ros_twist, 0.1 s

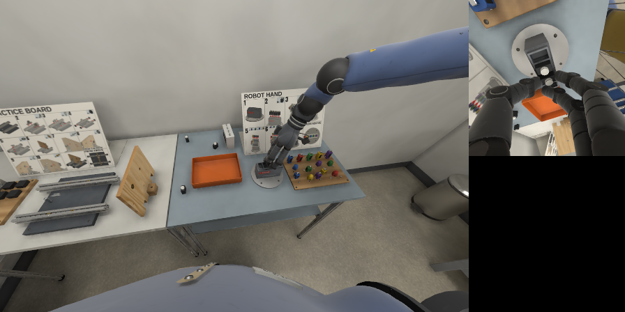R 568 -104 104, -15 35 -93, -98 10 20, 9, tips 0 -20 176, 15 22 178, -15 0 174. Base. Camera 134 1 612, 65 7 -75, 9 -100 0

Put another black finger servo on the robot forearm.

twist: {linear: {x: -0.003, y: 0.008, z: -0.022}, angular: {x: 0.00, y: 0.00, z: 0.00}}
gripper: {position: 0.000}
thumb: {thumb_x: 0.000, thumb_y: 0.000, thumb_z: 0.000}
index: {index_x: 0.000, index_y: 0.000, index_z: 0.000}
middle: {middle_x: 0.000, middle_y: 0.000, middle_z: 0.000}
cmd_vel: {linear: {x: 0.000, y: 0.000}, angular: {z: 0.00}}
